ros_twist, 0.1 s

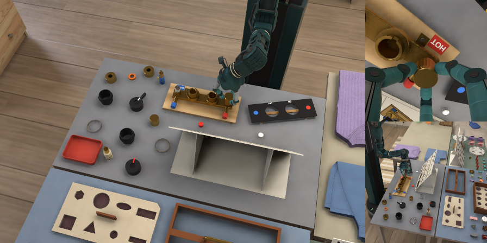R 343 -26 74, 0 0 -100, -29 96 0, 31, tips 0 -24 152, 20 12 152, -20 12 152. Base. Camera 1197 226 1321, -46 -25 -85, -43 90 -3

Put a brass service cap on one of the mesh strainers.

twist: {linear: {x: 0.000, y: 0.000, z: 0.000}, angular: {x: 0.00, y: 0.00, z: 0.00}}
gripper: {position: 0.016}
thumb: {thumb_x: 0.000, thumb_y: 0.000, thumb_z: 0.000}
index: {index_x: 0.000, index_y: 0.000, index_z: 0.000}
middle: {middle_x: 0.000, middle_y: 0.000, middle_z: 0.000}
cmd_vel: {linear: {x: 0.000, y: 0.000}, angular: {z: 0.00}}
